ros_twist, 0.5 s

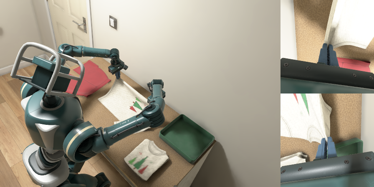R 580 -181 145, 17 1 -99, 99 -3 17, 5. L 593 205 142, 17 -1 -99, -99 3 -17, 3. Base. Camera -199 -705 1097, 56 48 -67, 71 -70 9

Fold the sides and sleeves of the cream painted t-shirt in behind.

right_twist: {linear: {x: 0.040, y: 0.005, z: 0.147}, angular: {x: 0.00, y: -0.24, z: 0.02}}
right_gripper: {position: 0.006}
left_twist: {linear: {x: 0.027, y: 0.006, z: 0.147}, angular: {x: 0.00, y: -0.25, z: 0.02}}
left_gripper: {position: 0.000}
cmd_vel: {linear: {x: 0.000, y: 0.000}, angular: {z: 0.000}}
